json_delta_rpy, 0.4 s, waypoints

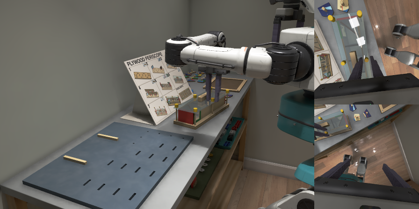R 336 -163 295, 0 0 -100, 0 -100 0, 128. L 446 138 91, -1 0 -100, -91 -41 1, 29. Base. Camera -464 907 483, 83 -45 -34, -48 -88 -2

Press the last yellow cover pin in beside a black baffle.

{"right": {"position": {"x": 0.0, "y": 0.0, "z": 0.1}}, "left": {"position": {"x": -0.1, "y": 0.0, "z": 26.6}}, "base": {"forward": 0.1, "left": 0.1, "turn_left": 0.0}}
